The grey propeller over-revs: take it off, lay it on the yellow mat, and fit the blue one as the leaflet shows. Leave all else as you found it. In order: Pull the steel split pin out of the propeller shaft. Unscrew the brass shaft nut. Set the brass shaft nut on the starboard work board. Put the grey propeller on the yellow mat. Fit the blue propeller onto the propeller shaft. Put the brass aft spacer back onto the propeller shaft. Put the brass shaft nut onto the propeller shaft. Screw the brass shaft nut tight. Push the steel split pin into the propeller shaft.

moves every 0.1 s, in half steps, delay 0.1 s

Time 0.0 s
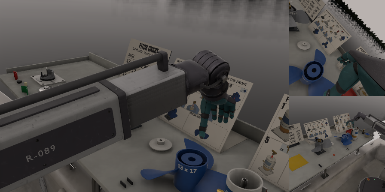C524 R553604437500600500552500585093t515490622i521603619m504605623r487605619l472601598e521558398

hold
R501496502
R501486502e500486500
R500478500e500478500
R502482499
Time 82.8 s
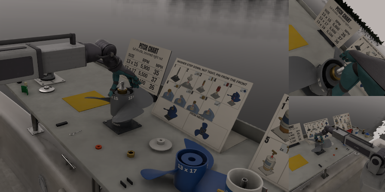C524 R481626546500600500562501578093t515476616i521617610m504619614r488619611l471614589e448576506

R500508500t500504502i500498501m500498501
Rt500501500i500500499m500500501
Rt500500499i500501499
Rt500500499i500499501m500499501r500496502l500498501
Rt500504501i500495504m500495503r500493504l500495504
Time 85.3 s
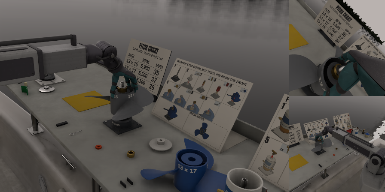C524 R481625546499600500562501578093t516491623i521606618m504601623r487595620l472593603e448575506

R499410503
R498406501
R499414498
R500420500
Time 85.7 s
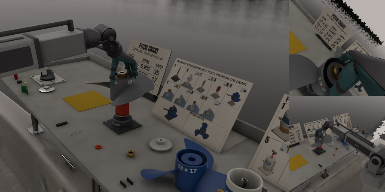C524 R481608546500600500562500578093t517491623i521606618m504601623r487595620l472593603e448562506

R501422502
R500420500
R498420501
R495420504
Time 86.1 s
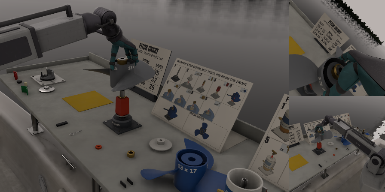C524 R481593547500600500562500578093t517491623i521606618m504601623r487595620l472593603e448550506

R487428513
R469454534
R453482554
R444496565
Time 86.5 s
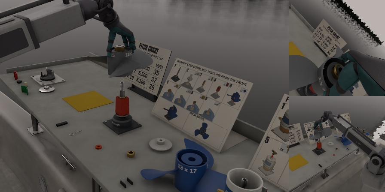C524 R476583552500600500562500578093t517491623i521606618m503601623r487595620l472593603e445539510

R443496568t501561491
R443496568
R444494567
R446494565
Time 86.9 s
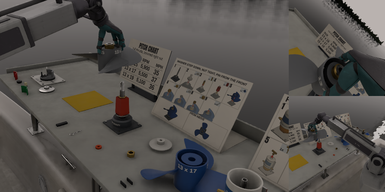C524 R464584567500600500563500578093t517491623i521606618m503601623r487595620l472593603e435540522

R448494564
R446496565
R443494568
R441492570
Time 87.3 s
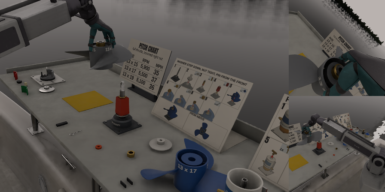C524 R452586581500600500563500578093t517491623i521606618m503601623r487595620l472593603e426541535

R441494570t500561491m501478500
R444500567
R447508562
R448522559
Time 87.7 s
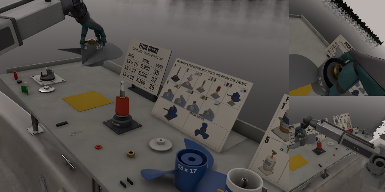C524 R440588597500600500563500578093t516491623i521606618m504601623r487595620l472593603e416542549

R452534552
R463546540
R474554530
R484564520t503561491
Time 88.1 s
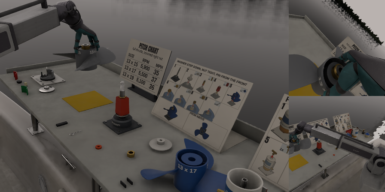C524 R430599608500600500563500578093t516491623i521606618m504601623r487595620l472593603e407550560

R491568511
R499572503
R505576496
R503578491
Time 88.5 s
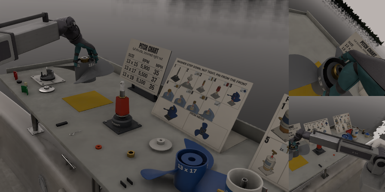C524 R428617611500600500562500578093t517491623i521606618m504601623r487595620l472593603e405565563

R499576490
R497570491
R497560492
R501538496
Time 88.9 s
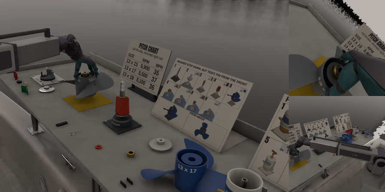C524 R428635610500600500562500578093t517491623i521606618m504601623r487595620l472593603e405582562

R501520497
R504508499
R503506497
hold
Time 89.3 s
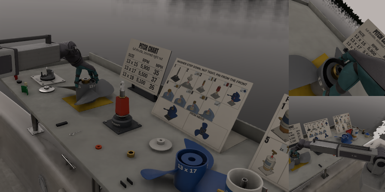C524 R429642610500600500562500578093t517491623i521604619m504601623r487595620l472593603e405589562

hold
hold
R502490499500500500500
hold
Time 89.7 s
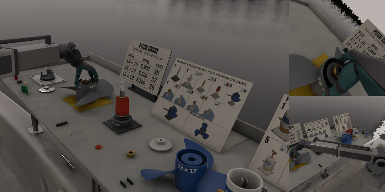C524 R428642609500600501562499578093t517491623i521604619m504601623r487595620l472593603e405589562

hold
hold
R501490497500500500500
hold
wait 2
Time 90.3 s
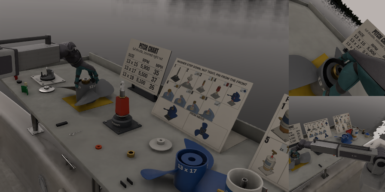C524 R429642609500600502562499578093t517491623i521603619m504601623r487595620l472593603e405589561

R501490497500500500500
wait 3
R501498497t500550496i500473504m500482500
Rt500520502i500490503m500493501r500498500
Rt500499500i500501500m500501500r500501500
Rl500501500
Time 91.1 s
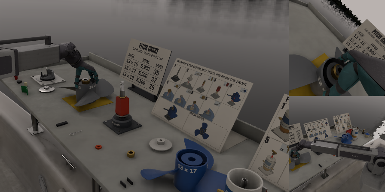C524 R429642609500600502562498578093t517490622i521604619m504601623r486595620l472593603e405590561

Ri500501500m500501500r500502500
Rt500501500i500501499m500501500l500502499
Rt500499499i500503498m500503500r500503500l500503499
Rt500495496i500507495m500508497r500506500l500506497
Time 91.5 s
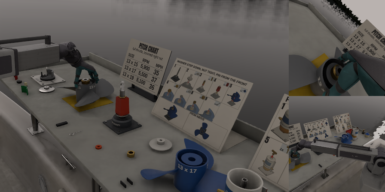C524 R428641609500600502562498578093t517488622i521606618m504603623r486597620l472594602e405589561

Rt504490493i500509494m500512494r501516495l501507496
Rt498489494i500509493m500512492r501518491l501511493
Rt495493497i500505496l500513491
Rt496498499m500504497r500507495
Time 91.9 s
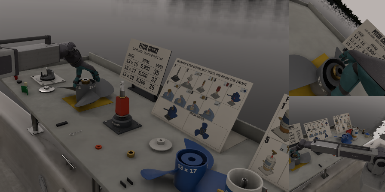C524 R429642609500600502562499578093t517477616i521616611m504616616r487614614l473605596e405589561

Rl499507494
Rt501500500
hold
hold
hold
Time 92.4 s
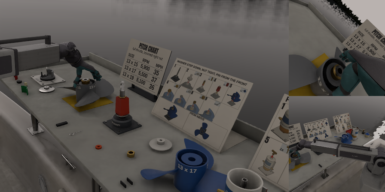C524 R428642609500600502562499578093t515476615i521616611m504618615r487618611l471614589e405589561

hold
R502498499498500501500
R502498499496500501500
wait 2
R503470501
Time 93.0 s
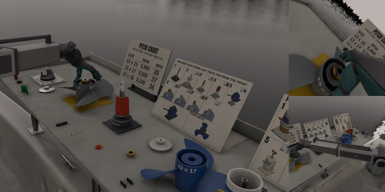C524 R429641609500600500562500578093t515476615i521616611m504618615r487618611l471614589e405589562

R501440504
R501414502
R500400500
R501394497
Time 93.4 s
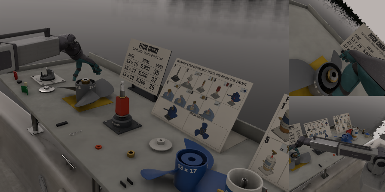C524 R428630610500600500562500578093t515476615i521616611m504618614r487618611l471614589e405579562

R506394492
R522410472500504500500
R541430446500510500500
R557460426500512500500
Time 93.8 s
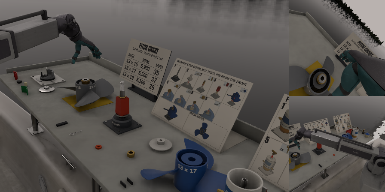C524 R430608607500600500563500577093t515476615i521616611m504618614r487618611l471614589e406561560

R568488412500514500500
R573500408500516500500
R569502411498516501500
R566502415498514501500
